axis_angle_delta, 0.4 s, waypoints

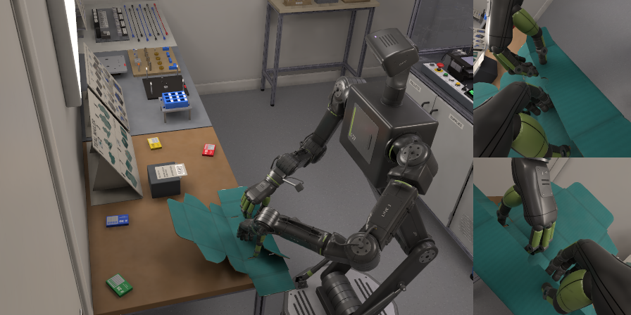R 436 -36 45, 20 7 -98, 93 29 21, 11, tips 17 37 121, 21 64 125, 5 62 124, -12 60 122, -28 61 109. L 472 74 21, 14 6 -99, 4 100 7, 63, tips 15 -8 125, 20 -85 125, 4 -86 125, -12 -87 121, -27 -88 110. Base. Camera 898 1187 1278, -24 -76 -60, -96 27 4

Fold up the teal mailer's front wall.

right position: 0.3 -0.5 -2.5; rotation: -0.58 0.78 -0.23 1.4; gripper: 0.0; thumb: -0.1 0.5 0.0; index: 0.0 -0.8 -0.2; middle: 0.0 -0.1 0.0; ring: 0.0 -0.1 0.0; little: 0.0 0.0 0.0
left position: -0.4 0.3 -1.2; rotation: 0.87 0.47 -0.12 1.5; gripper: 6.3; thumb: 0.0 0.1 0.0; index: 0.1 0.0 0.0; middle: 0.0 0.0 0.0; ring: 0.0 0.0 0.0; little: 0.0 -0.2 -0.1
base: 0.0 0.0 0.0
